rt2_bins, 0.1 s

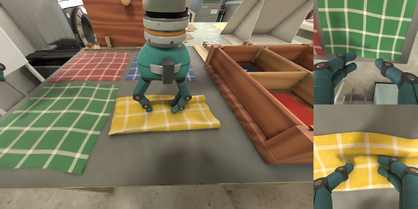R 360 -12 18, -1 0 -100, 9 -100 0, 45, tips 0 -32 146, 12 30 146, -12 30 147. L 347 340 100, 0 0 -100, -100 -2 0, 34, tips 0 26 146, 12 -25 147, -12 -25 146. Base. Head 0 48. Camera 186 0 216, 67 0 -74, 0 -100 0

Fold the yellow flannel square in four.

0 128 128 127 128 128 128 186 128 128 128 128 128 128 128 128 128 128 128 128 128 128 128 185 128 128 128 128 128 128 128 128 128 128 128 128 128 128
